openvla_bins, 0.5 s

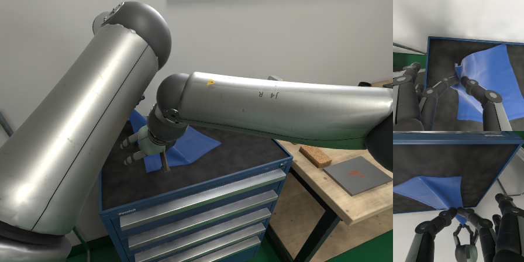R -124 45 610, -31 28 91, -90 22 -37, 0, tips 0 -12 144, 23 77 145, 0 3 146, -23 77 146. L -247 -98 796, -17 57 80, 93 -16 32, 1, tips 0 13 145, 23 -78 145, 0 -6 146, -23 -77 145. Camera 1530, 0 -79 -61

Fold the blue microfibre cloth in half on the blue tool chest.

127 128 127 128 128 128 0 128 128 128 128 134 125 128 128 128 128 134 125 127 128 127 128 128 128 0 128 128 128 128 128 128 128 128 128 128 128 128
